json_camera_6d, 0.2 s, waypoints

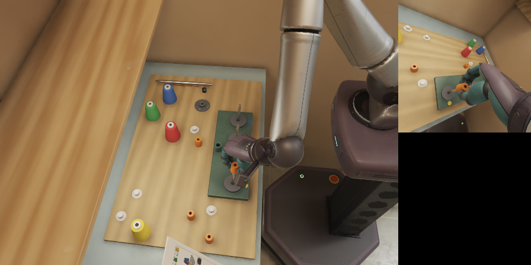R 101 95 894, 5 56 83, -69 -58 43, 16, tips 15 32 124, 23 63 125, 6 63 125, -10 42 56, -22 42 51. Base. Camera 1758, -5 -55 -83
{"arm": {"position": [0.101, 0.095, 0.894], "rotation": [-0.725, 0.591, -0.353, -0.687, -0.585, 0.432], "gripper": 0.016, "thumb": [0.015, 0.032, 0.124], "index": [0.023, 0.063, 0.125], "middle": [0.006, 0.063, 0.125], "ring": [-0.010, 0.042, 0.056], "little": [-0.022, 0.042, 0.051]}, "base": [0.000, 0.000, 0.000]}

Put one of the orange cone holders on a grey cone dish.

{"arm": {"position": [0.098, 0.092, 0.899], "rotation": [-0.737, 0.581, -0.344, -0.674, -0.595, 0.438], "gripper": 0.001, "thumb": [0.016, 0.044, 0.120], "index": [0.023, 0.057, 0.123], "middle": [0.005, 0.057, 0.123], "ring": [-0.010, 0.042, 0.057], "little": [-0.022, 0.042, 0.051]}, "base": [0.000, 0.000, 0.000]}
